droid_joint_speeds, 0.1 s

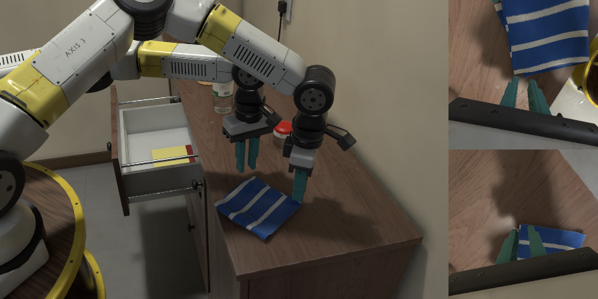R joints -2 63 -67 88 -121 -62 4, 568 -496 273, 2 1 -100, -98 -21 -2, 20. L joints -24 91 78 45 -86 90 -55, 592 -345 270, 0 1 -100, -83 56 1, 20. Camera -87 -698 884, 68 42 -60, 52 -85 0

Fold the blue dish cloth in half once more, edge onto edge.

[0.01, -0.13, 0.06, 0.22, 0.16, -0.19, 0.32, 0.88, 0.06, -0.01, -0.01, 0.12, 0.00, -0.01, 0.06, 0.88]
